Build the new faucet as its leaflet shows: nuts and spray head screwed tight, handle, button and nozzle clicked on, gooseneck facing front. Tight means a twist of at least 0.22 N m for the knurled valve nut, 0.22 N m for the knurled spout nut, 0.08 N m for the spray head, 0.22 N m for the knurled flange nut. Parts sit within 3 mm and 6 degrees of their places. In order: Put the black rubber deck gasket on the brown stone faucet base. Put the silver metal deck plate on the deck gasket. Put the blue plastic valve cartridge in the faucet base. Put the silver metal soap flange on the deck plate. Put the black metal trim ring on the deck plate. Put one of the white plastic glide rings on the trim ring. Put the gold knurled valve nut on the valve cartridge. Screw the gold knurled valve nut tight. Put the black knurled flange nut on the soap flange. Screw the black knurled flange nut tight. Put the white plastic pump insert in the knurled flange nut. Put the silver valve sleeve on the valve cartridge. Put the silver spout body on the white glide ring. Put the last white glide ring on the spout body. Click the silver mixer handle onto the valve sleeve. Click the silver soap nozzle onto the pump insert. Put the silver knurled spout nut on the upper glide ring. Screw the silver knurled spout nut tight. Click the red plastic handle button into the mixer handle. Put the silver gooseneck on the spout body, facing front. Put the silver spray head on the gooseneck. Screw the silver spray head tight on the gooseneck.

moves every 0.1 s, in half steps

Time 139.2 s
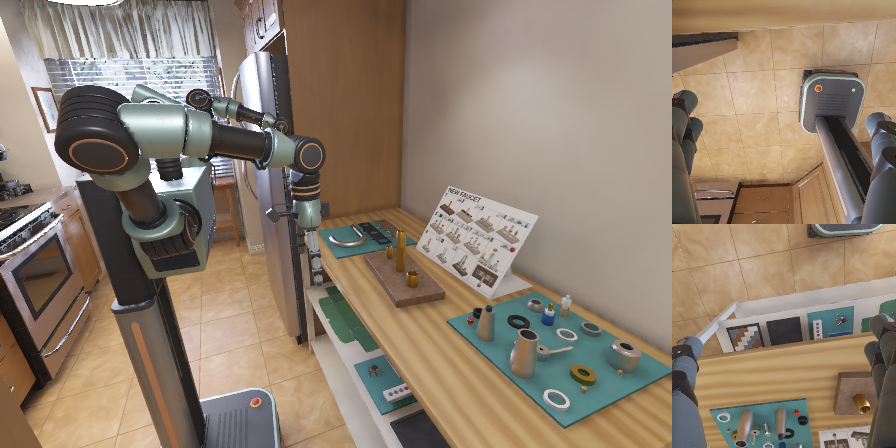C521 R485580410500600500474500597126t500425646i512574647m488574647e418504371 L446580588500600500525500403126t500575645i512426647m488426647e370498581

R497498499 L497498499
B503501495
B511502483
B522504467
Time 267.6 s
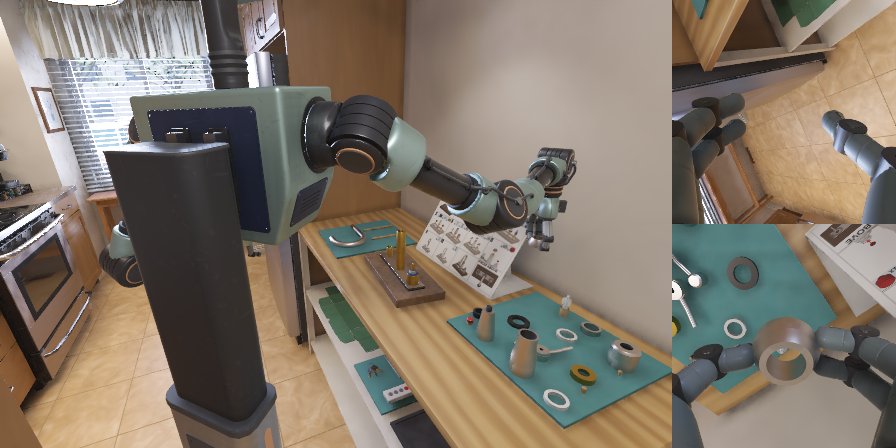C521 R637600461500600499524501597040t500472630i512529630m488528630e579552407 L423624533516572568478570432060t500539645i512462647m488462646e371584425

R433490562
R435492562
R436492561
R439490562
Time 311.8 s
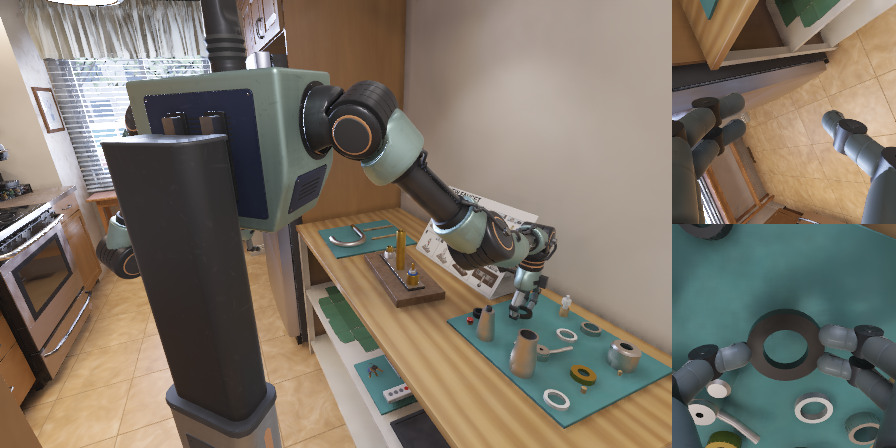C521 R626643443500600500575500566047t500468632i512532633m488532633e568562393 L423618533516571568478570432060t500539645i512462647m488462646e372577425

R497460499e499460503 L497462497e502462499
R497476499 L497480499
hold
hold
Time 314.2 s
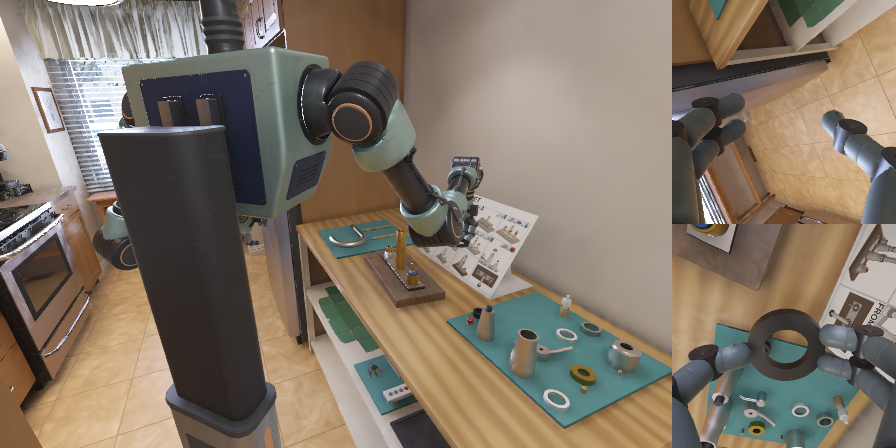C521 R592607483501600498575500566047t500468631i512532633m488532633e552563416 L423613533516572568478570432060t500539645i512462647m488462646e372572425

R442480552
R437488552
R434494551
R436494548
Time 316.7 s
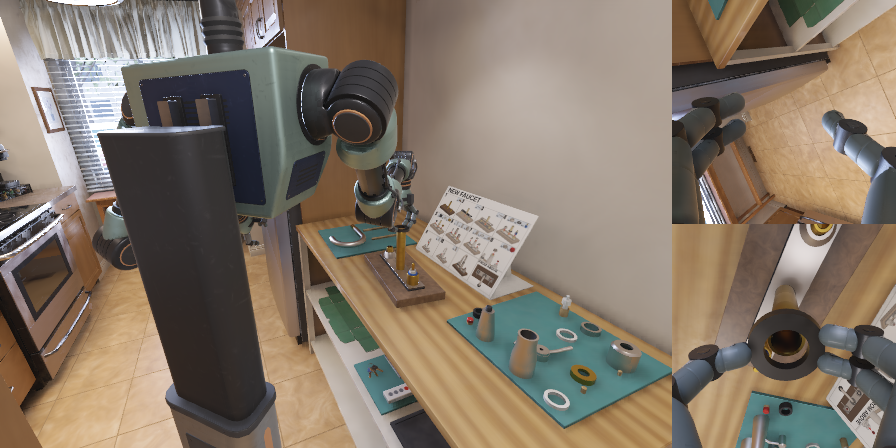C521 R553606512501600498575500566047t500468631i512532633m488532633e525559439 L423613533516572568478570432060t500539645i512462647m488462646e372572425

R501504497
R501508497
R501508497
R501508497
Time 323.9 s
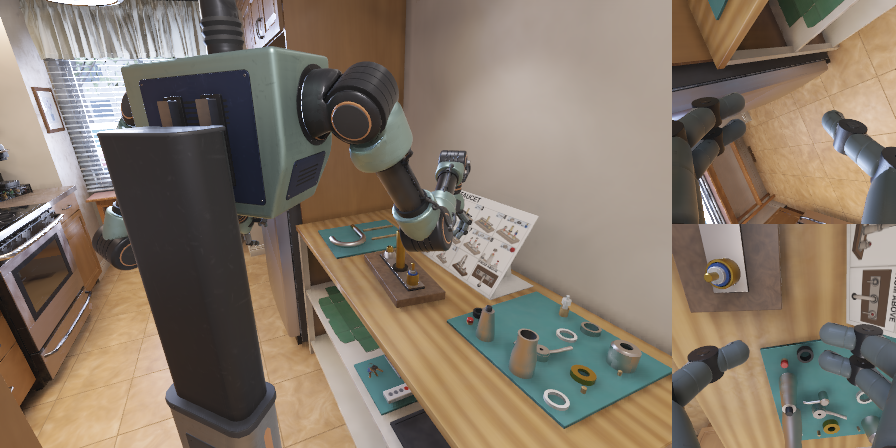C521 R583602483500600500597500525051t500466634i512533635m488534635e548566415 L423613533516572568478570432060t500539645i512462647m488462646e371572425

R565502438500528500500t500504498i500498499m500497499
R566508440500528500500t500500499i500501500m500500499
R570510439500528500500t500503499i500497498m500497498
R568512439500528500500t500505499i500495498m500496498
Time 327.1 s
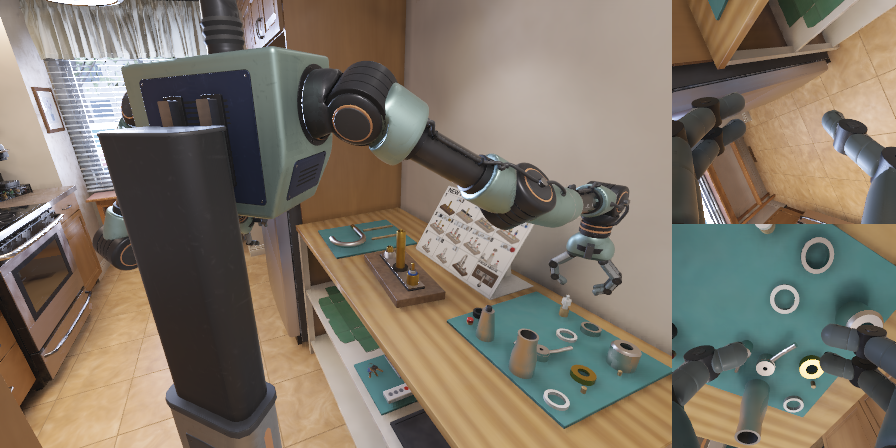C521 R650615428499600500578501437052t500465632i512534633m488534633e581542392 L423613533516572568478570432060t500539645i512462647m488462646e372572425

R497510499e498512501 L497512499e503512501
R497526499e500528500 L497528499e503528501
R497540499e500542500 L497542499e501542502
R498550501e500546504 L497552499e504546498
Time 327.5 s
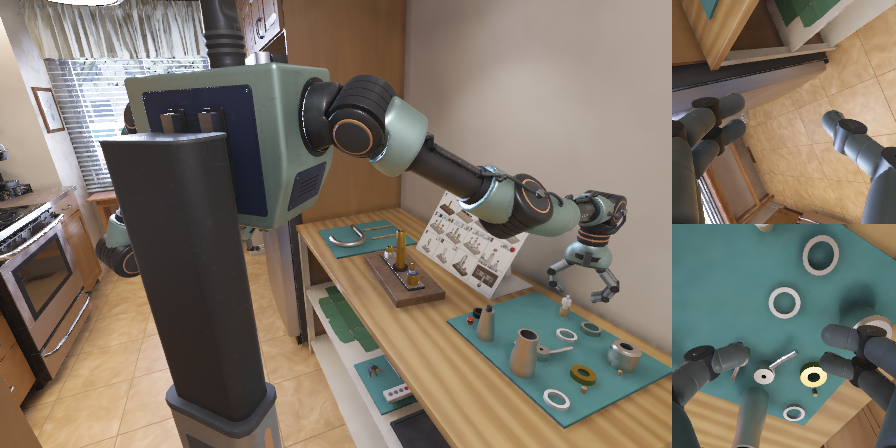C521 R650622428499600500578501437052t500465632i512534633m488534633e581546392 L423620533516572568478570432060t500539645i512462647m488462646e372577425

R497554499e498548505 L497554499e504548498
R497548499e499546503 L497550499e504546498
R499544498e499546503 L497546499e503546501
R497542499e500544500 L497544499e503546501
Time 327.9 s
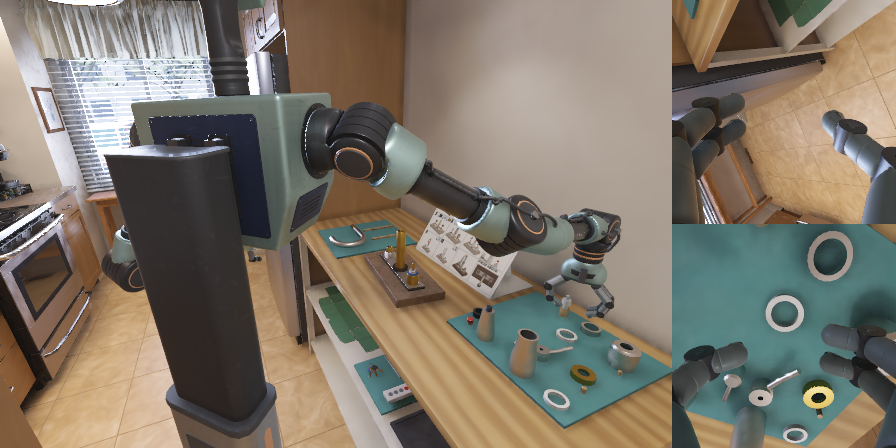C521 R650633428499600500578501437052t500465632i512534633m488534633e580556393 L423631533516572568478570432060t500539645i512462647m488462646e372587425

R497542499e500546500 L497544499e501546502
R497542499e499548498 L497544499e501546502
R497542499e499546498 L497542499e501546502
R497536499e500544496 L497538499e499544503
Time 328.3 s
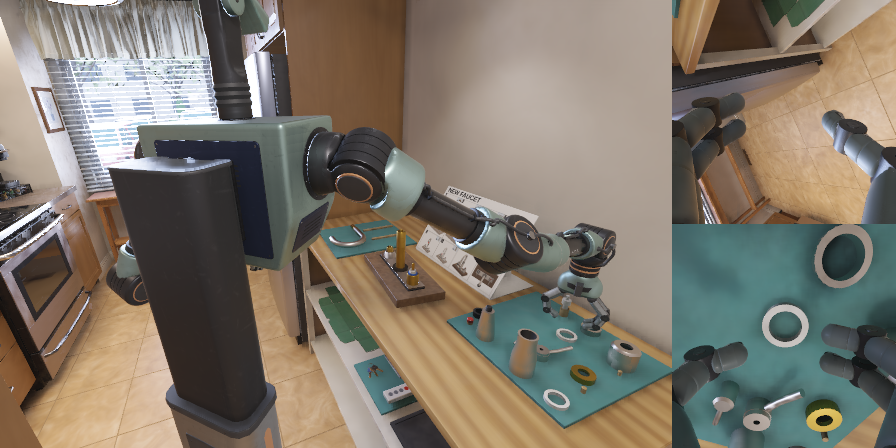C521 R650642428499600500578501437052t500465632i512534633m488534633e580566393 L423640533516572568478570432060t500539645i512462647m488462646e372597425

R497526497e501542491 L497528499e497540503
R499508498 L497512499
hold
hold
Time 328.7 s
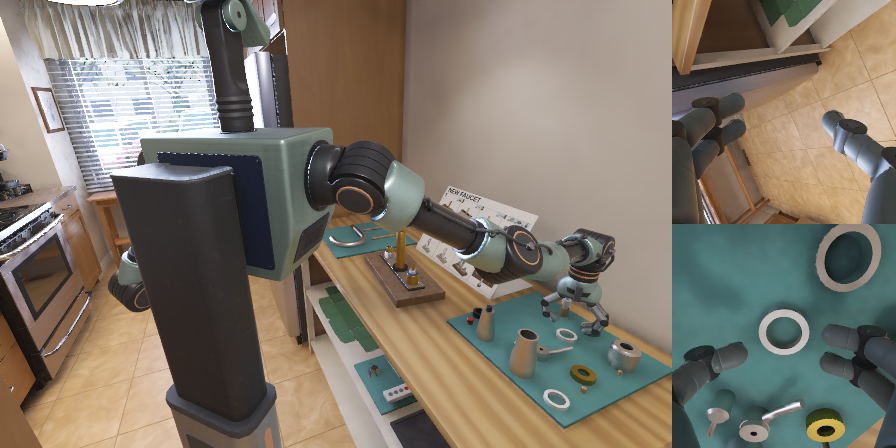C521 R650645428499600500578501437052t500465632i512534633m488534633e581571392 L423643533516572568478570432060t500539645i512462647m488462646e372602425

R496500500
hold
hold
R497502499
R497506497501500497500
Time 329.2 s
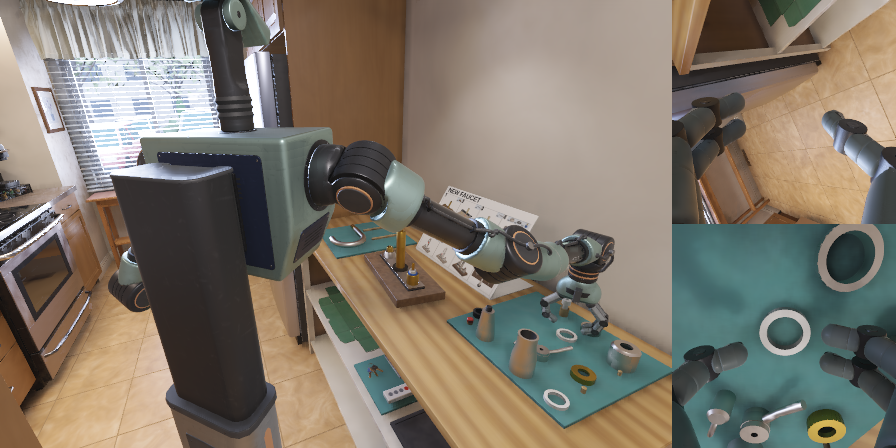C521 R650645428499600500578501437052t500465632i512534633m488534633e581571393 L423643533516572568478570432060t500539645i512462647m488462646e372602425

R495510498
R495514498
R495516498
R497514497
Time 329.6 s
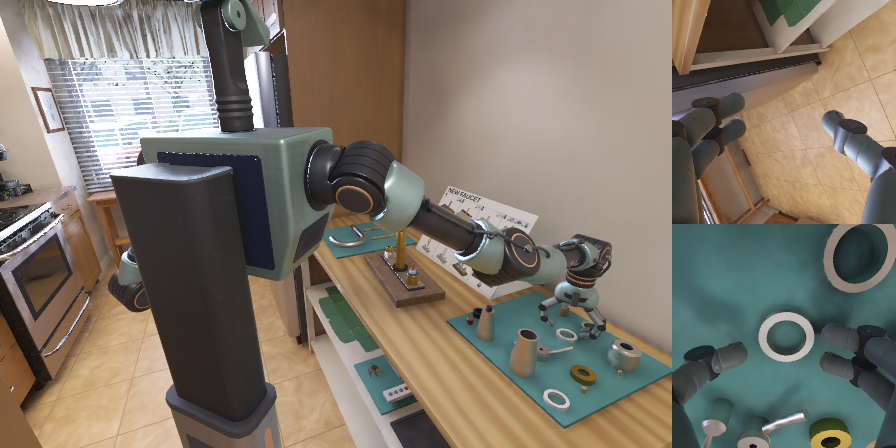C521 R649648428500600500578500437052t500465632i512534633m488534633e580572393 L423643533516572568478570432060t500539645i512462647m488462646e372602425

R497510499
R497508499
hold
hold
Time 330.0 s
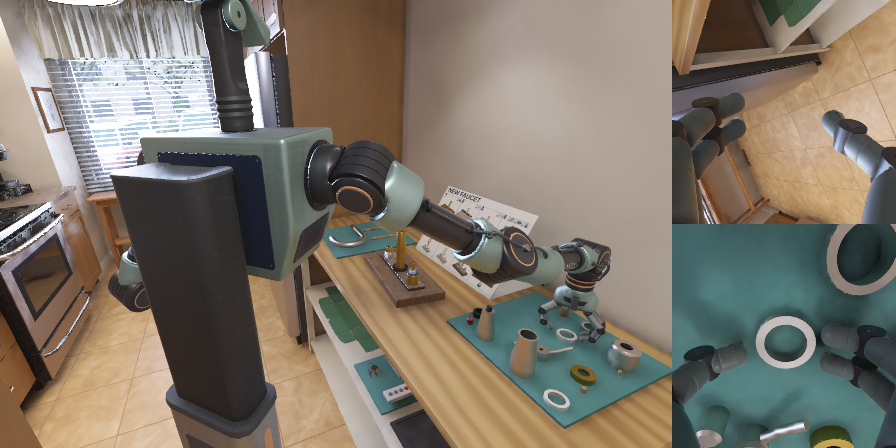C521 R649651428500600500578500437052t500465632i512534633m488534633e580572394 L423643533516572568478570432060t500539645i512462647m488462646e372602425

hold
R497498499
R497500499
R497502499
R498504501
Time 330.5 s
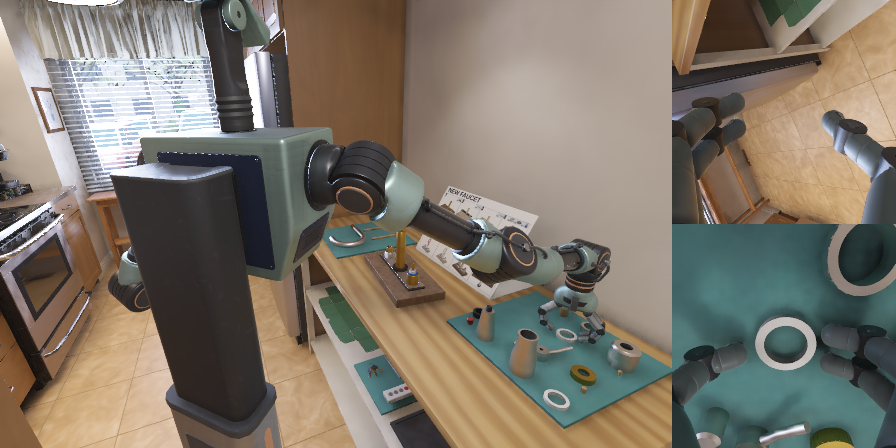C521 R649651428500600500578500437052t500465632i512534633m488534633e580572394 L423643533516572568478570432060t500539645i512462647m488462646e372602425

R497506499
R497506499
R497506497
R497504499
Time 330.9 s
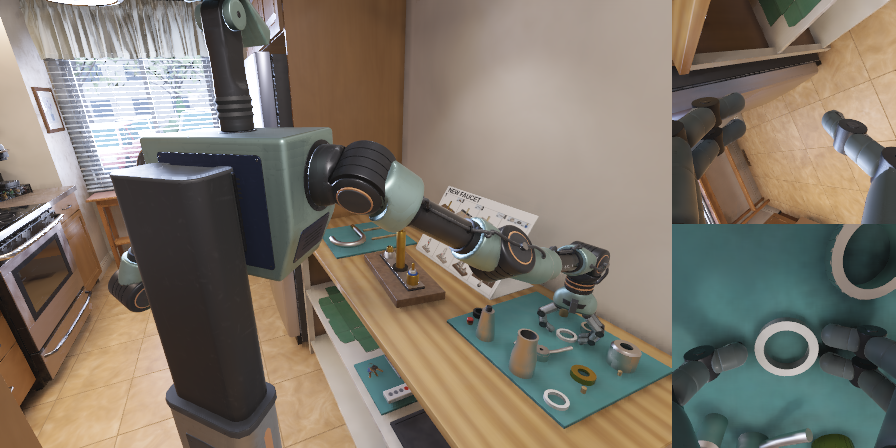C521 R649653428500600500578500437052t500465632i512534633m488534633e580572396 L423643533516572568478570432060t500539645i512462647m488462646e372602425

R497504497
R497496499t500501500
Ri500499500
hold
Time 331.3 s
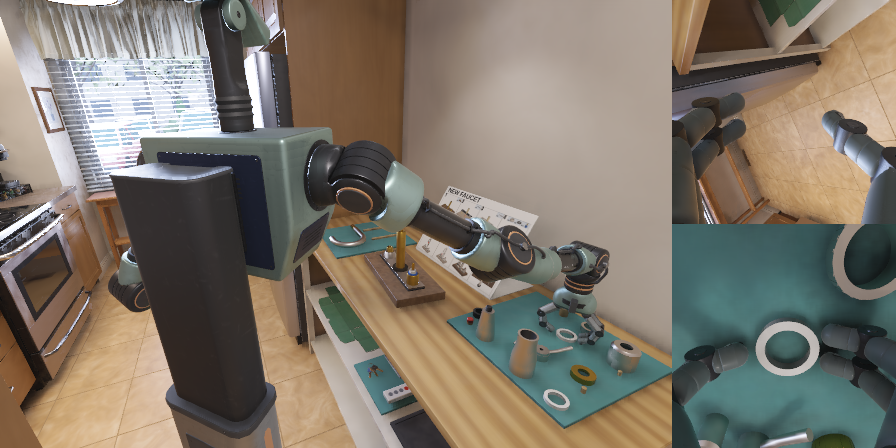C521 R649653428500600500578500437051t500465632i512534633m488534633e579572396 L423643533516572568478570432060t500539645i512462647m488462646e372602425

hold
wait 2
R497498497t500505498i500495498m500495498
hold
Rt500504498m500495498
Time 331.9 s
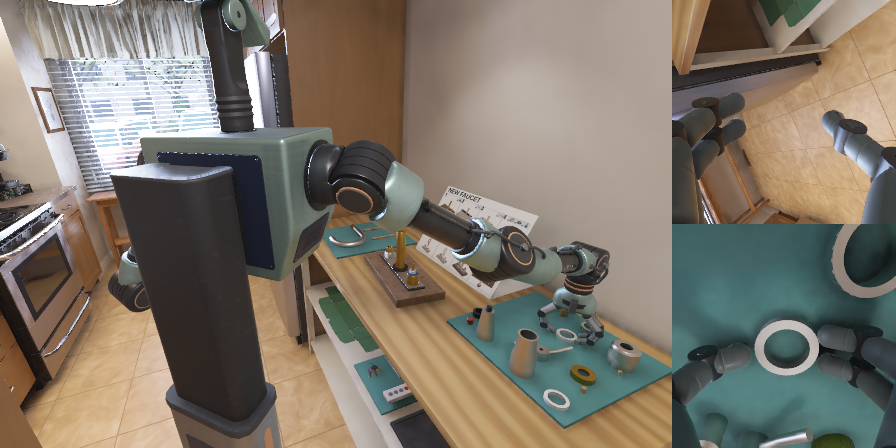C521 R649653428500600500578500437045t500469630i512530631m488531631e579572395 L423643533516572568478570432060t500539645i512462647m488462646e372602425

Ri500496499m500497499
Rt500503500i500495500m500495500
Rt500507500i500495500m500495500
R497498499t500501500i500499500m500495500
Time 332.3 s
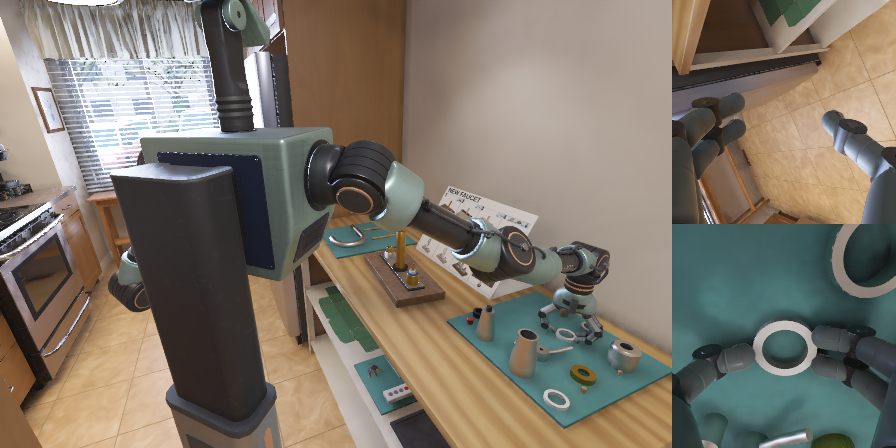C521 R649653428500600500578500437039t500471630i512527631m488527631e579572395 L423643533516572568478570432060t500539645i512462647m488462646e372602425

R497502499t500501499i500498499m500499499
R497504499t500505498i500495498m500496498
R497504499t500509496i500492497m500494497
Rt500510497i500492497m500493498
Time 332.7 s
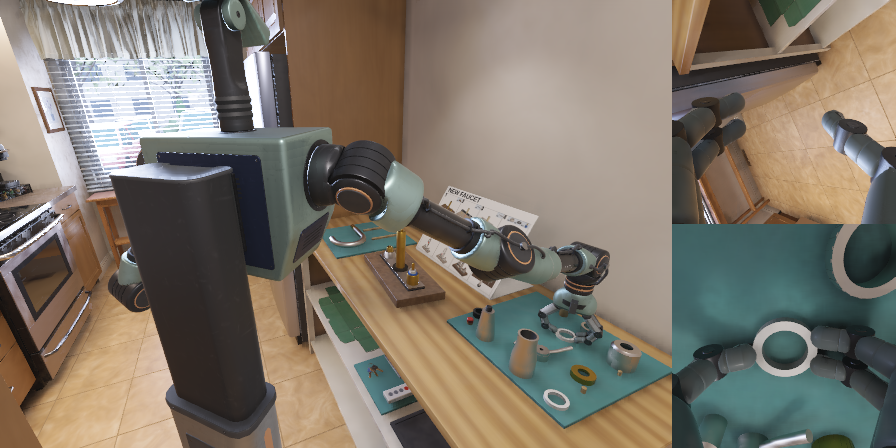C521 R649653428500600500578500437038t500472629i512526631m488526630e579572396 L423643533516572568478570432060t500539645i512462647m488462646e372602425

R497504499m500493498
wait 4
R497506499
hold
hold
